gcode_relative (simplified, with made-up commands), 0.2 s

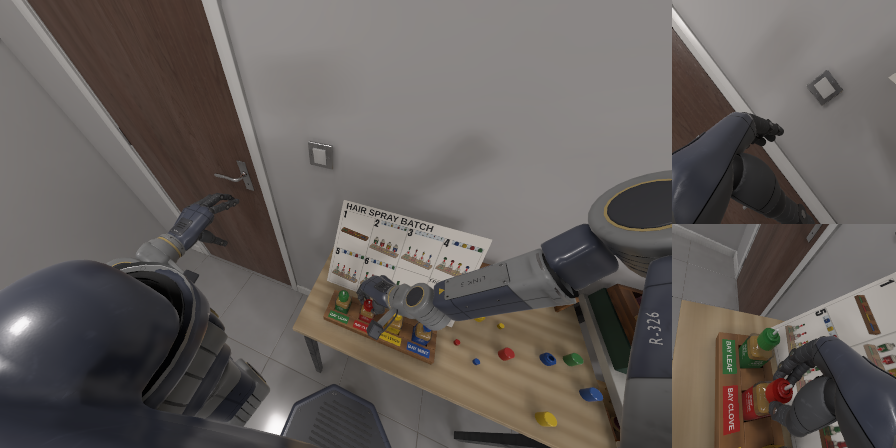R 379 45 103, -1 1 -100, 55 83 1, 20, tips 14 29 124, 24 65 125, 5 64 125, -10 40 57, -21 40 52. L 365 454 292, 71 1 -71, -71 -1 -71, 96, tips 15 12 123, 21 -106 124, 4 -106 125, -13 -107 122, -28 -104 102. Base. Camera 106 33 732, 62 26 -74, 39 -92 0

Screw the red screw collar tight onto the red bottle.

T1 G91 G1 X-0.7 Y-0.4 Z0.2 A-0.3 B0.1 C-18.3 S5.5
